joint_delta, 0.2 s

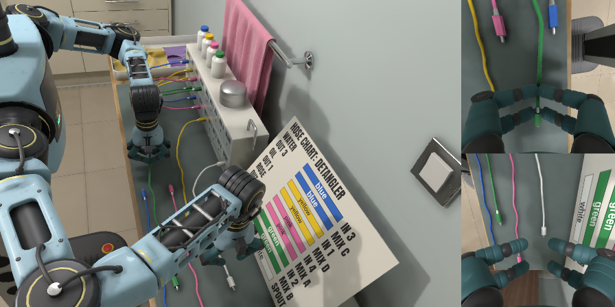R joints 75 82 -76 111 87 -89 29, 417 -384 910, 0 0 -100, 100 0 0, 24, tips 19 -20 109, 19 20 109, -19 20 109, -19 -20 109. L joints 67 26 -89 119 67 -91 83, 324 20 826, 0 -3 -100, -99 17 0, 0, tips 19 7 108, 19 -7 109, -19 -12 109, -19 11 109. Torso joints 658. Base. Camera 224 -723 1590, 31 65 -69, 93 -34 10

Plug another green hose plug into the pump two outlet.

R500500500500500500500500t500500500i500501499m500500500r500499499 L510554498526513507402501t500496497i500506496m500508495r500492495
